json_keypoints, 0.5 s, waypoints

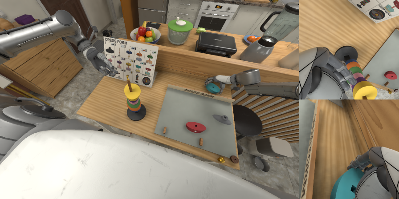R 725 -296 30, 0 0 -100, 52 86 0, 104, tips 9 -12 132, 25 106 136, 6 110 136, -12 106 132. L 431 314 300, -35 -93 -10, -7 -8 99, 27, tips 14 -24 135, 25 -68 137, 7 -66 137, -11 -43 72. Base. Camera 120 22 656, 49 16 -86, 31 -95 0
{"right": {"points": [724.8, -295.2, 149.8, 693.2, -348.5, 29.8, 757.2, -242.7, 29.7], "thumb": [8.6, -11.9, 131.9], "index": [25.3, 106.0, 135.9], "middle": [6.4, 110.0, 135.6], "ring": [-11.5, 105.9, 131.6]}, "left": {"points": [472.6, 426.0, 312.2, 429.4, 312.1, 323.3, 432.7, 315.9, 276.8], "thumb": [14.1, -23.8, 134.7], "index": [24.9, -67.6, 136.6], "middle": [6.5, -66.1, 136.7], "ring": [-10.7, -43.4, 71.6]}, "base": [0.0, 0.0, 0.000]}

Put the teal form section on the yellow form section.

{"right": {"points": [714.2, -293.2, 184.8, 686.1, -340.4, 65.1, 742.3, -247.5, 64.5], "thumb": [6.4, -0.6, 135.0], "index": [23.8, 101.4, 136.9], "middle": [6.7, 105.4, 135.2], "ring": [-11.0, 103.1, 132.0]}, "left": {"points": [473.0, 425.9, 311.5, 429.9, 312.1, 322.7, 433.2, 315.9, 276.1], "thumb": [13.8, -24.0, 134.7], "index": [24.9, -67.1, 136.6], "middle": [6.5, -65.9, 136.6], "ring": [-10.8, -43.6, 71.6]}, "base": [0.0, 0.1, -0.001]}
